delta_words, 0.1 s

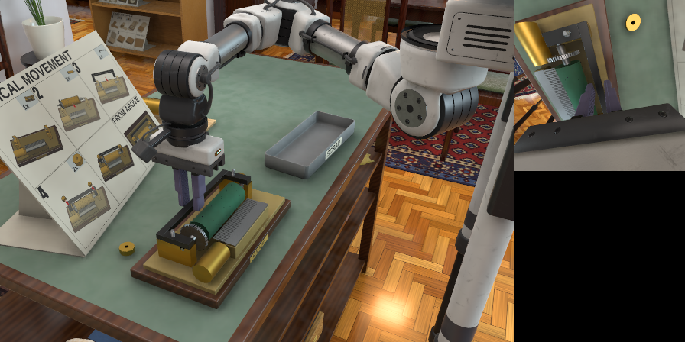R -111 468 668, 0 100 0, -90 0 43, 19. Base. Camera 1391, 0 52 85, 100 0 0

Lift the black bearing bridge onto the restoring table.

R down 4 tipaway 0 B500500500
